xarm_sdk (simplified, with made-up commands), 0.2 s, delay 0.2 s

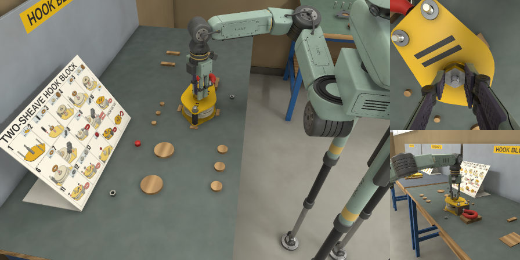R 642 -200 935, 0 0 -100, -79 62 0, 30. Base. Camera 483 713 1603, 14 -72 -68, -98 -18 0
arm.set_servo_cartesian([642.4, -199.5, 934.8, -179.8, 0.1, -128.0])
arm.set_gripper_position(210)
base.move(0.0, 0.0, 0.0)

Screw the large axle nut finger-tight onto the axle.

arm.set_servo_cartesian([642.4, -200.8, 934.8, -179.7, 0.1, -108.1])
arm.set_gripper_position(297)
base.move(0.1, -0.2, 0.0)
